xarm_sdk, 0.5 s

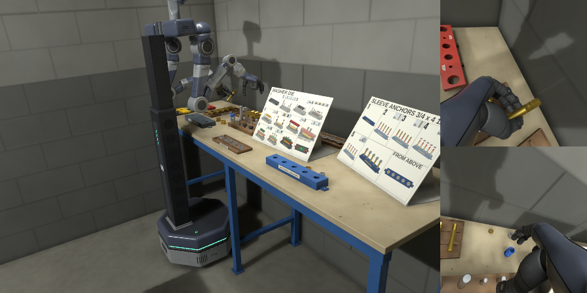R 372 -224 214, 10 7 -99, 89 -44 6, 81, tips 15 -1 124, 24 96 126, 7 95 125, -10 40 66, -21 39 60. L 468 195 126, 66 -41 -63, -21 -91 37, 10, tips 15 -31 124, 24 -56 125, 6 -55 125, -10 -42 56, -22 -42 51. Base. Camera -663 -1770 595, 42 83 -35, 87 -48 -8
right.set_servo_cartesian([372.1, -223.9, 214.2, 176.6, -6.3, 64.1])
right.set_gripper_position(718)
right.move_thumb(15.2, -0.7, 124.4)
right.move_index(24.0, 96.0, 125.6)
right.move_middle(6.6, 94.8, 125.0)
right.move_ring(-9.6, 40.3, 66.3)
right.move_little(-21.4, 39.2, 59.6)
left.set_servo_cartesian([467.9, 195.1, 126.4, 150.0, -42.9, 8.6])
left.set_gripper_position(86)
left.move_thumb(14.6, -30.8, 124.2)
left.move_index(23.8, -55.8, 125.2)
left.move_middle(5.8, -55.2, 125.0)
left.move_ring(-10.4, -42.2, 56.1)
left.move_little(-21.8, -41.7, 51.3)
base.move(0.0, 0.0, 0.0)

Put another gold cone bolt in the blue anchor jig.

right.set_servo_cartesian([404.6, -186.6, 187.2, 175.5, -11.8, 45.6])
right.set_gripper_position(561)
right.move_thumb(15.3, 8.7, 124.4)
right.move_index(23.9, 85.9, 125.7)
right.move_middle(6.4, 85.1, 125.1)
right.move_ring(-9.7, 40.5, 66.3)
right.move_little(-21.2, 39.2, 60.1)
left.set_servo_cartesian([460.5, 239.4, 140.1, 138.0, -54.1, 12.5])
left.set_gripper_position(0)
left.move_thumb(16.4, -44.4, 120.2)
left.move_index(22.3, -49.1, 122.9)
left.move_middle(5.5, -48.5, 121.9)
left.move_ring(-10.6, -42.4, 55.7)
left.move_little(-21.1, -40.8, 52.1)
base.move(-0.1, 0.0, 0.0)
